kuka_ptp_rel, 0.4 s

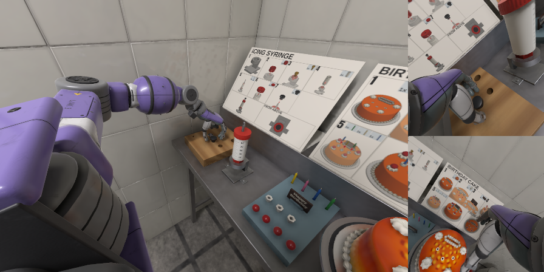R joints 140 33 -62 108 -100 111 -111, 477 -85 386, 0 0 -100, 100 0 0, 96, tips 15 -12 123, 21 106 124, 4 106 125, -13 107 122. L joints 128 90 -109 85 109 -44 -30, 478 518 61, 0 0 -100, -97 26 0, 48, tips 15 -16 124, 24 -80 126, 6 -78 125, -10 -40 66. Torso joints 362. Base. Head 58 35. Camera 152 75 458, 43 69 -58, 85 -53 0

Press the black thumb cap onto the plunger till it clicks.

L: GRIP(45.1)
L: SET_thumb({thumb_x -0.9, thumb_y 7.0, thumb_z 1.7})
L: SET_index({index_x 0.8, index_y -0.8, index_z 0.9})
L: SET_middle({middle_x 0.0, middle_y -1.5, middle_z 1.6})
L: SET_ring({ring_x 0.0, ring_y 0.0, ring_z 3.0})
